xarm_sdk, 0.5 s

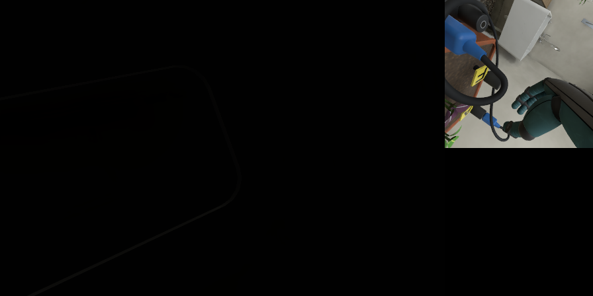R 683 273 1000, 95 13 -27, -13 99 0, 23, tips 13 22 105, 18 57 105, 3 58 105. Base. Camera -14 125 1544, 71 -32 -63, -41 -91 0
arm.set_servo_cartesian([683.2, 272.5, 999.6, 179.9, 74.2, -172.5])
arm.set_gripper_position(241)
arm.move_thumb(12.7, 21.8, 104.7)
arm.move_index(17.6, 57.0, 105.3)
arm.move_middle(3.4, 57.6, 105.4)
base.move(0.0, 0.0, 0.0)

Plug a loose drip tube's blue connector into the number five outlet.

arm.set_servo_cartesian([662.1, 269.8, 1010.0, 179.8, 74.1, -172.6])
arm.set_gripper_position(242)
arm.move_index(17.6, 56.9, 105.3)
arm.move_middle(3.7, 57.6, 105.7)
base.move(-0.2, 0.1, 0.0)
